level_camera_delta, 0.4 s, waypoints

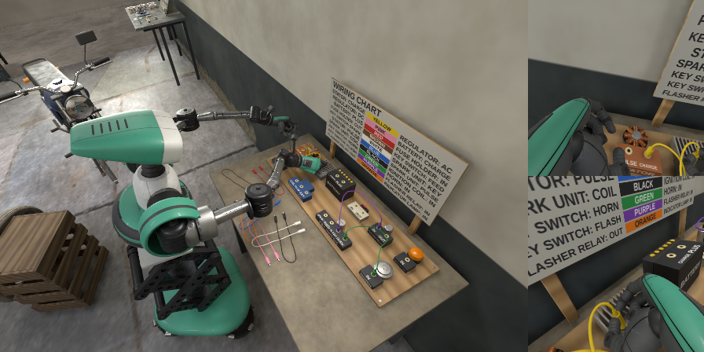R 196 928 966, 47 65 60, 83 -9 -55, 0, tips 19 35 105, 19 56 108, 7 45 63, -10 43 56, -22 42 51. L 77 851 1096, 54 72 -43, -62 1 -78, 11, tips 17 -28 107, 18 -66 108, 7 -43 74, -10 -40 66, -22 -39 59. Base. Camera 984, -6 72 69, 100 8 0

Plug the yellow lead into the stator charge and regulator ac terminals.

R496502496496500503499t502518489i505482488m500499501r500500500l500500500 L500500500500500500501t501500500m500500500r500500499l500500500 B500500500
